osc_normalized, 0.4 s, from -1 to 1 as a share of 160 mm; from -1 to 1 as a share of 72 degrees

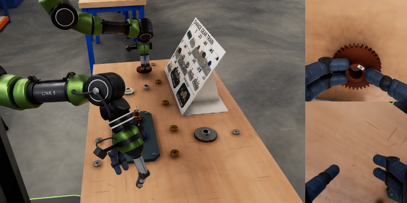R 456 -394 131, 0 0 -100, -59 80 0, 52, tips 0 -35 145, 12 34 147, -12 34 147. L 549 407 35, 0 0 -100, -6 100 0, 21, tips 0 20 128, 12 -18 130, -12 -18 131. Base. Camera 469 -949 698, 7 84 -53, 99 -10 -2

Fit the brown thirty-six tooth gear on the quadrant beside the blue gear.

[0.000, 0.000, 0.000, 0.000, 0.000, 0.000, 0.16, 0.000, 0.000, 0.000, 0.000, 0.000, 0.000, 0.000, 0.000, 0.000, -0.006, -0.027, 0.014, 0.000, 0.001, -0.014, 0.91, 0.000, 0.000, 0.000, 0.000, 0.000, 0.000, 0.000, 0.000, 0.000, 0.000, 0.000, 0.000]
